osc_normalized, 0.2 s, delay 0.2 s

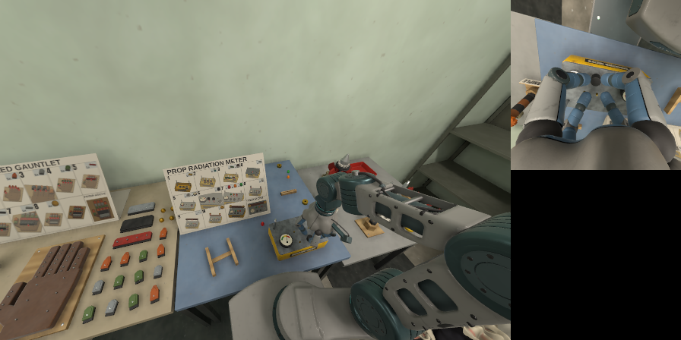R 263 -141 121, 0 0 -100, 53 85 0, 32, tips 0 -25 157, 25 0 157, 0 25 157, -25 0 157. Base. Camera 20 142 724, 71 -19 -68, -25 -97 0

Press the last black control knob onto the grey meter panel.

[0.095, 0.014, 0.269, 0.004, 0.006, 0.050, 0.59, 0.000, 0.000, 0.000, 0.000, 0.000, 0.000, 0.000, 0.000, 0.000, 0.000, 0.000, 0.000, 0.000, 0.000, 0.000]
